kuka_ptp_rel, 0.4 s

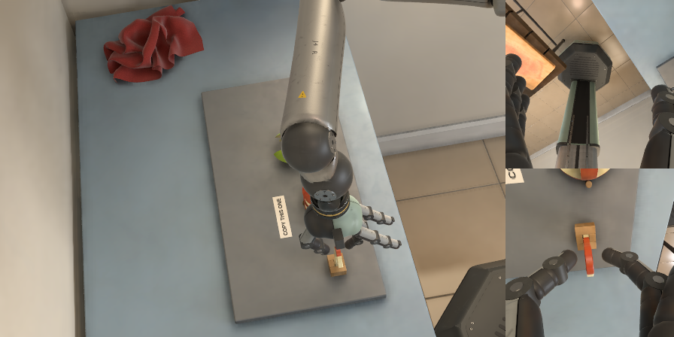R joints 23 77 -41 113 -80 -14 -15, 354 -418 91, -6 6 -100, -68 72 8, 25, tips 0 -22 144, 23 96 135, 0 20 146, -23 96 135. L joints 126 7 -107 95 -74 35 -92, 485 -19 403, 0 0 -100, 0 -100 0, 126, tips 0 76 145, 23 -74 147, 0 -74 147, -23 -74 147. Torso joints 853. Base. Camera 883 -119 1270, -41 -36 -84, -57 82 -8

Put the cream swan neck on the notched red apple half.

R: PTP_REL {A1 2.15, A2 0.29, A3 -4.10, A4 -0.29, A5 2.50, A6 -0.48, A7 -0.33}
R: GRIP(16.3)
R: SET_thumb({thumb_x 0.0, thumb_y 3.0, thumb_z 0.0})
R: SET_middle({middle_x 0.0, middle_y -3.0, middle_z 0.0})
L: PTP_REL {A1 0.20, A2 -0.01, A3 0.06, A4 -0.09, A5 -0.13, A6 0.23, A7 -0.10}
SET_torso({t1 -2.0})
